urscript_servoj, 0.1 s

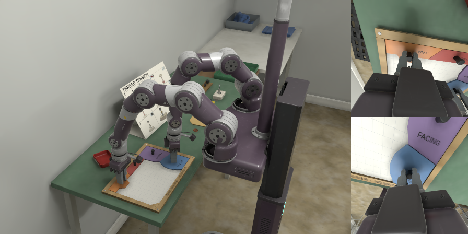R joints -33 41 38 95 -1 6 5, 337 -8 33, 0 0 -100, 50 -87 0, 17. L joints 5 51 33 73 0 24 -6, 484 226 32, 0 0 -100, -1 -100 0, 16. Torso joints 805. Base. Camera -226 1243 1122, 35 -78 -53, -91 -41 1
servoj([-0.5798, 0.7222, 0.6594, 1.6616, -0.0220, 0.0965, 0.0793]) # right
rq_move(210) # right
servoj([0.0860, 0.8878, 0.5730, 1.2714, 0.0030, 0.4116, -0.1026]) # left
rq_move(211) # left
set_torso([0.805])
set_base([0.000, 0.000, 0.0000])

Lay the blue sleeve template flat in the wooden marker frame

servoj([-0.5740, 0.7240, 0.6644, 1.6636, -0.0219, 0.0868, 0.0739]) # right
rq_move(254) # right
servoj([0.0872, 0.8966, 0.5714, 1.2637, 0.0030, 0.4119, -0.1037]) # left
rq_move(255) # left
